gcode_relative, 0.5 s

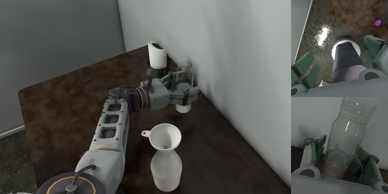R 760 -597 100, 70 -69 -18, -70 -71 0, 72. L 507 -18 492, 0 0 -100, 0 -100 0, 112. Camera 145 -721 711, 63 28 -72, 33 -94 -8

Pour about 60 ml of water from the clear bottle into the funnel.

T1 G91 G1 X0.1 Y0.2 Z0.5 A-0.4 B0.1 C0.0 S57.8
